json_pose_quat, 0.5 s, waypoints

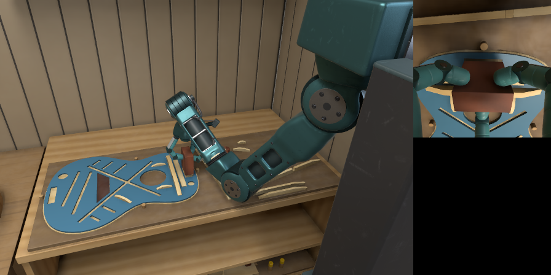R 493 181 75, 3 -2 -100, -87 48 -4, 35, tips 0 -25 135, 21 12 135, -25 14 136. Base. Camera -330 361 665, 82 -24 -52, -28 -96 0
{"arm": {"position": [0.493, 0.181, 0.075], "rotation": [0.008, -0.508, 0.861, -0.016], "gripper": 0.035, "thumb": [0.000, -0.025, 0.135], "index": [0.021, 0.012, 0.135], "middle": [-0.025, 0.014, 0.136]}, "base": [0.000, 0.000, 0.000]}

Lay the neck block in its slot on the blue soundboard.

{"arm": {"position": [0.494, 0.182, 0.068], "rotation": [0.003, -0.508, 0.861, -0.017], "gripper": 0.021, "thumb": [0.000, -0.023, 0.133], "index": [0.017, 0.010, 0.132], "middle": [-0.017, 0.010, 0.133]}, "base": [0.000, 0.000, -0.001]}
